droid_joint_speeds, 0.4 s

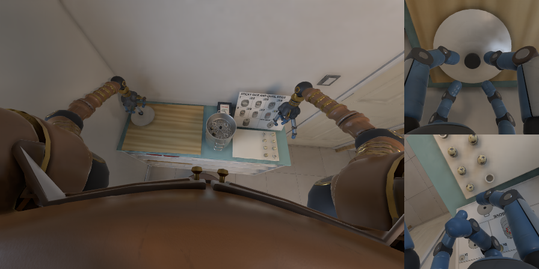R joints 63 66 -105 73 73 -84 -2, 611 -513 181, -25 -2 -97, 92 31 -25, 96, tips 0 -141 158, 24 0 179, 0 -26 113, -25 0 179. L joints 64 60 -100 60 67 -68 48, 668 585 124, 0 0 -100, -70 -71 0, 64, tips 0 42 179, 41 0 179, 0 -41 179, -41 0 179. Torso joints 649. Base. Camera 96 6 1050, 39 4 -92, 10 -100 0

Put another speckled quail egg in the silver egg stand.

[-0.19, -0.21, -0.02, -0.53, -0.08, 0.24, -0.29, 0.51, 0.000, 0.000, 0.000, 0.000, 0.000, 0.000, 0.000, 0.000, 0.000, 0.000, 0.000, 0.000, 0.01, 0.00, 0.00, 0.01, 0.00, 0.00, 0.00, 0.67, 0.000, 0.000, 0.000, 0.000, 0.000, 0.000, 0.000, 0.000, 0.000, 0.000, 0.000, 0.000, 0.000, 0.000, 0.000, 0.000]
